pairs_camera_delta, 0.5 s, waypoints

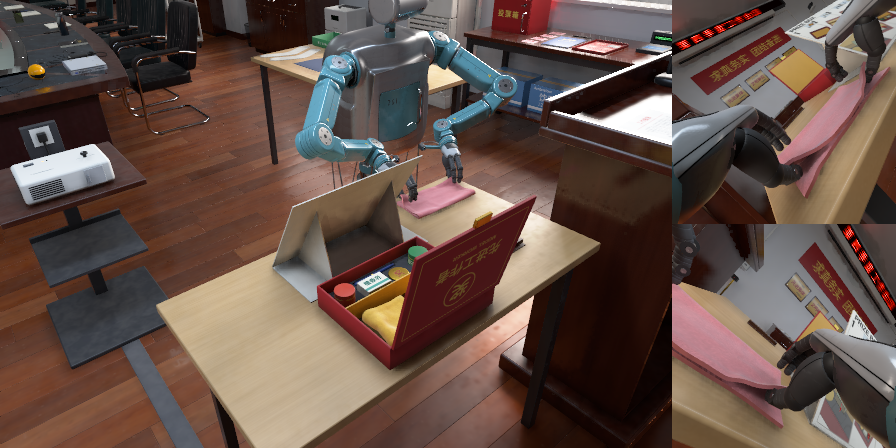R 237 -84 1656, 32 95 1, 38 -12 -92, 35, tips 15 22 124, 21 72 126, 4 72 125. L 405 -151 1751, 11 99 -4, -7 5 100, 35, tips 15 -22 124, 21 -72 125, 4 -72 125. Base. Camera 854, -5 -85 -53

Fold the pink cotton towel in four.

R: position x=-14 y=-29 z=+9 grip=-1 thumb thumb_x=+0 thumb_y=+0 thumb_z=+0 index index_x=+0 index_y=+0 index_z=+0 middle middle_x=+0 middle_y=+0 middle_z=+0 | L: position x=-4 y=-31 z=+11 grip=+1 thumb thumb_x=+0 thumb_y=+1 thumb_z=+0 index index_x=+0 index_y=+0 index_z=+0 middle middle_x=+0 middle_y=+0 middle_z=+0
